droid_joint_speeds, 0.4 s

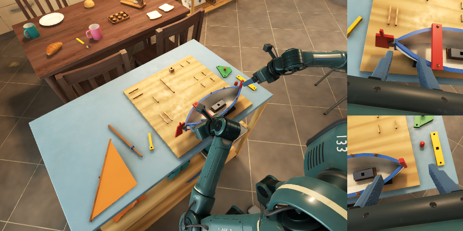R joints 62 51 -64 122 -132 89 63, 488 -198 178, 53 -1 -85, 0 -100 1, 86. L joints 29 29 -41 127 -164 95 46, 470 131 140, 65 -6 -75, -9 -100 1, 46. Torso joints 431. Base. Camera 171 444 820, 48 -32 -82, -60 -80 -4

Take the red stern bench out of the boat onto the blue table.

[0.00, 0.00, 0.00, 0.00, 0.00, 0.01, 0.00, 0.21, 0.73, -0.35, -0.71, -0.43, 0.04, 0.25, 0.71, 0.58, -0.001, 0.000, 0.000, 0.000]
